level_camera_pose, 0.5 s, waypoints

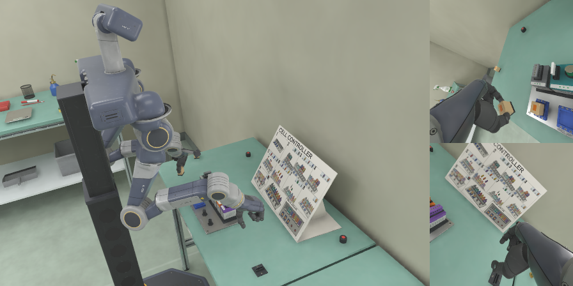R 43 843 938, 0 100 0, 89 0 46, 26, tips 15 19 124, 15 75 126, 6 43 74, -10 40 66, -21 39 60. L -237 866 1346, -25 97 8, -28 0 -96, 12, tips 16 -29 123, 16 -66 125, 6 -45 63, -10 -43 56, -22 -42 51. Base. Camera 986, -5 49 87, 100 9 0
R511711485500600500589500546026t500500500i500500500m500500500r500500500l500500500 L441716586475597508472500404012t500500500i500500500m500500500r500500500l500500500 B500500500

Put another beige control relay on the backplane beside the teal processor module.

L452720570485597521421500439000t502482494i502518494l501500500
